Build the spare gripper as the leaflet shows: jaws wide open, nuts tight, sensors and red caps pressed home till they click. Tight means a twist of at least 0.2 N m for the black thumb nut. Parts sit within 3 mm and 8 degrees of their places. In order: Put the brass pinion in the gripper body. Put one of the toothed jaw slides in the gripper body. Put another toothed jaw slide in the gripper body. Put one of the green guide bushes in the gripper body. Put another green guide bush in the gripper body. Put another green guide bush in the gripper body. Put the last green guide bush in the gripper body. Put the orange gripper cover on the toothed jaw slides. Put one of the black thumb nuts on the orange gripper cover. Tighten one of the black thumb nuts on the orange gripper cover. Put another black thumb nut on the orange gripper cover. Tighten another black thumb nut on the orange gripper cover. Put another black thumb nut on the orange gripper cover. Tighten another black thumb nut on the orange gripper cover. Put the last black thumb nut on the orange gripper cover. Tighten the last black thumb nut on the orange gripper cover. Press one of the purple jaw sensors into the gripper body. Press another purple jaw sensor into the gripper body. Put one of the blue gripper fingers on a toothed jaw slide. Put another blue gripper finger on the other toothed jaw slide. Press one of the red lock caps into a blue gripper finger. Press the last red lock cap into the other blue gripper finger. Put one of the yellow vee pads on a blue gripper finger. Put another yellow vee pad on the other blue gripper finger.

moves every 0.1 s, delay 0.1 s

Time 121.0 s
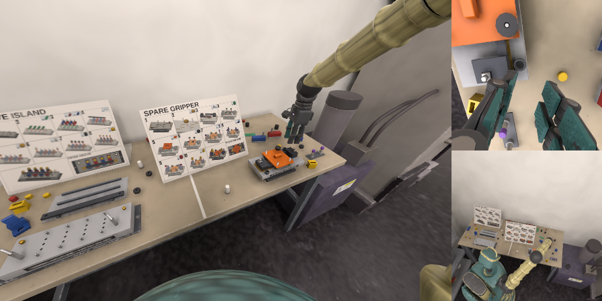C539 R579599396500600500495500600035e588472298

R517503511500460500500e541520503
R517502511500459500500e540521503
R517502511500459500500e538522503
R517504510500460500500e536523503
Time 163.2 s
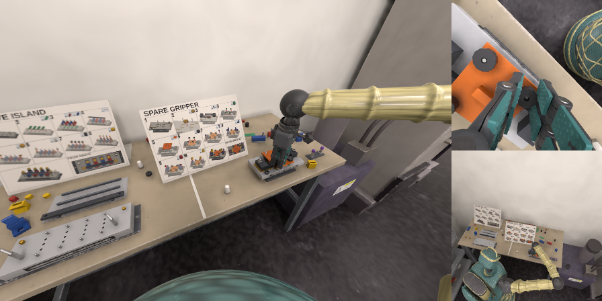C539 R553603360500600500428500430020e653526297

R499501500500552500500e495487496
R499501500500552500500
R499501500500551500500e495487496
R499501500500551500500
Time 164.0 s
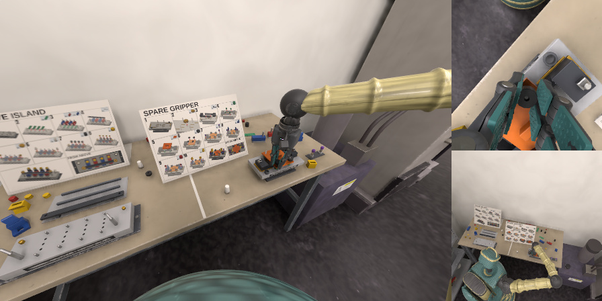C539 R553603360500600500431500572020e647513294

R499501500500553500500e489481495
R499501500500554500500
R499501500500554500500e485479494
R499501500500543500500
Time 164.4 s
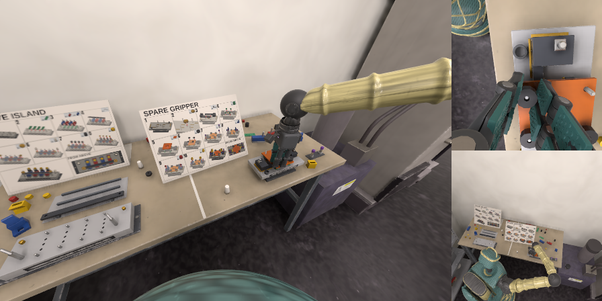C539 R553603360500600500506500600020e642504291

R499501500500527500500e491489498
R499500500500518500500
R498501499499515500500e484481497
R498501499499514500500e462459490
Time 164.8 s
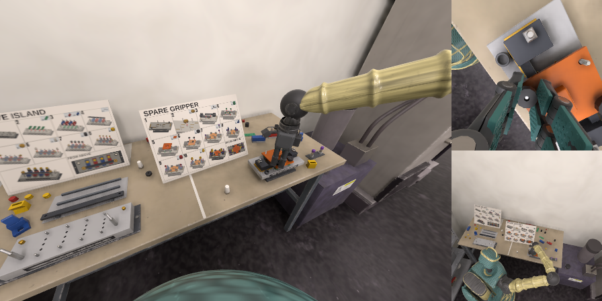C539 R553603360500600500545500589020e637498289

R498501499500514500500e446447486
R499501499500514499500e441450486
R499501499500515499500e439456488
R499501499500517499500e432459489
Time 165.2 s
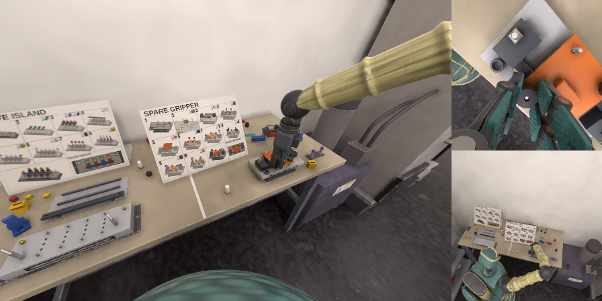C539 R553603360499600500564501577020e619479285

R499501499499520499500e427463491
R499501499499522498500e427469492
R499501499500522498500e429476494
R499501499500522498500e431482495
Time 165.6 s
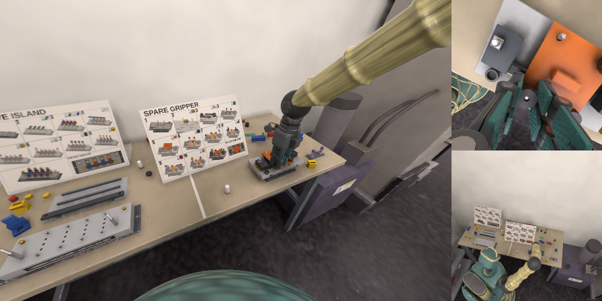C539 R553603360499600500585501553020e590464280

R499501500500525499500e425486496
R499501500500529499500e417490497
R499501500500530498500e413496499
R499501499499530498500e413503500
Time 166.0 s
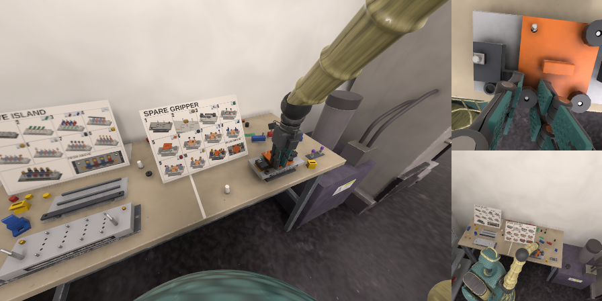C539 R553603360498600500599502515020e560457279

R499501499499529498500e415510502
R499501499499524498500e427514503
R499501499500513498500
hold
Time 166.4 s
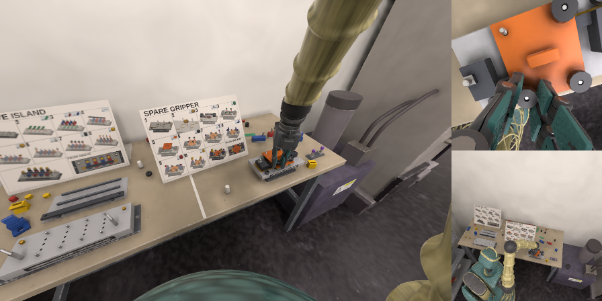C539 R553603360499600500597501476020e528460279

hold
R499501500499500500510
hold
hold
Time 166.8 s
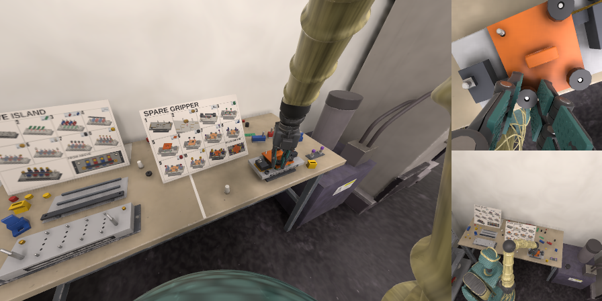C539 R553603360500600500597500474029e525461279

R500500499
R500498499500498500500
R500491500500495500500
R500487500500486500500
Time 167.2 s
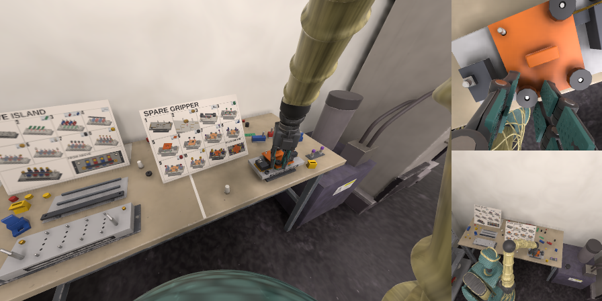C539 R553602360500600499597500477030e525461279

R500491500500466500500
R500497500500449500500
R500500500500444500500e556492499
R500500500500443500500
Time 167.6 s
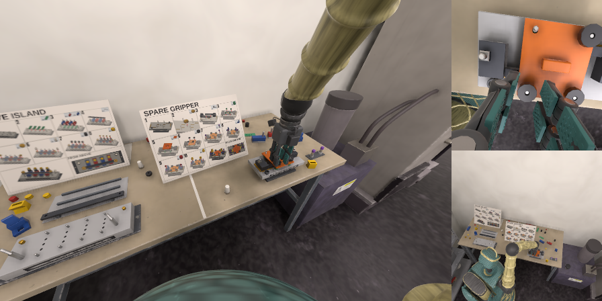C539 R553599360500600500594500534030e536457276

R499499500500443501500
R499500500500443501500e560503502
R500500500500442500500
R500500500500442500500e559509504
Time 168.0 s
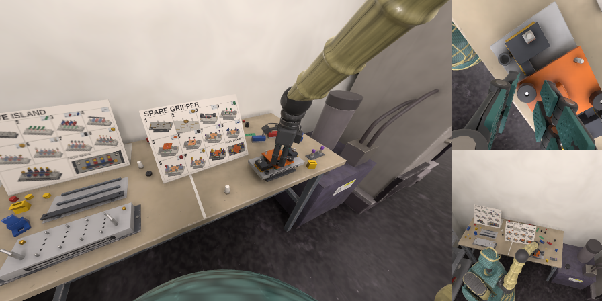C539 R553599360500600500534500594030e562456276

R499500500500443500500
R500500500500443500500e559517507
R500500500499443500500
R500500500499443500500e557523508
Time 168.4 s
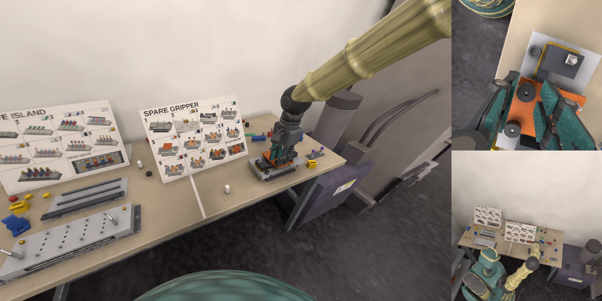C539 R553599360500600500448500586030e587462277

R499500500500444500500
R499500500500443501500e551528509
R500500499500443500500e549532511
R500500500500443500500
